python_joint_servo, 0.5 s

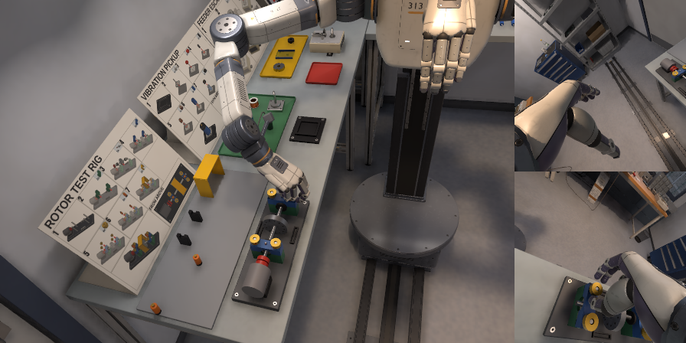R joints 84 62 -99 88 123 -57 -68, 536 -295 99, 0 0 -100, 19 98 0, 32, tips 15 24 124, 24 70 125, 6 70 125, -10 40 66, -21 39 60. L joints 108 12 -60 91 70 -115 70, 508 -7 487, 0 0 -100, -100 0 0, 96, tips 15 12 123, 21 -106 124, 4 -106 125, -13 -107 122, -28 -104 102. Torso joints 746. Base. Camera 1190 -36 948, -61 -32 -73, -30 94 -16
right.servo_j([1.470, 1.088, -1.735, 1.530, 2.147, -0.989, -1.192])
right.gripper.move(0.032)
right.move_thumb(0.015, 0.024, 0.124)
right.move_index(0.024, 0.070, 0.125)
right.move_middle(0.006, 0.070, 0.125)
right.move_ring(-0.010, 0.040, 0.066)
right.move_little(-0.021, 0.039, 0.060)
left.servo_j([1.880, 0.205, -1.045, 1.596, 1.218, -2.008, 1.224])
left.gripper.move(0.096)
left.move_thumb(0.015, 0.012, 0.123)
left.move_index(0.021, -0.106, 0.124)
left.move_middle(0.004, -0.106, 0.125)
left.move_ring(-0.013, -0.107, 0.122)
left.move_little(-0.028, -0.104, 0.102)
torso.move(0.746)
base.move(0.000, 0.000, 0.000)

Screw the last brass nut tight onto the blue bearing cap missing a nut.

right.servo_j([1.472, 1.113, -1.750, 1.575, 2.103, -0.913, -1.079])
right.gripper.move(0.016)
right.move_thumb(0.015, 0.032, 0.124)
right.move_index(0.024, 0.062, 0.125)
right.move_middle(0.006, 0.062, 0.125)
